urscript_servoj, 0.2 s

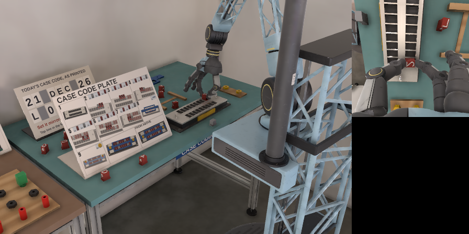R joints 29 25 12 123 11 38 -33, 559 -111 66, -2 22 -98, 99 11 1, 18, tips 0 -22 175, 30 95 177, 0 19 177, -30 99 175. Torso joints 447. Base. Camera -608 1047 830, 67 -56 -48, -64 -77 0
servoj([0.5061, 0.4399, 0.2096, 2.1449, 0.1849, 0.6561, -0.5720])
rq_move(224)
set_thumb([0.000, -0.022, 0.175])
set_index([0.030, 0.095, 0.177])
set_middle([0.000, 0.019, 0.177])
set_ring([-0.030, 0.099, 0.175])
set_torso([0.447])
set_base([0.000, 0.000, 0.0000])

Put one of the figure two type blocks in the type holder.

rq_move(250)
set_thumb([0.000, -0.016, 0.173])
set_index([0.030, 0.095, 0.176])
set_middle([0.000, 0.009, 0.174])
set_base([0.000, 0.000, 0.0001])
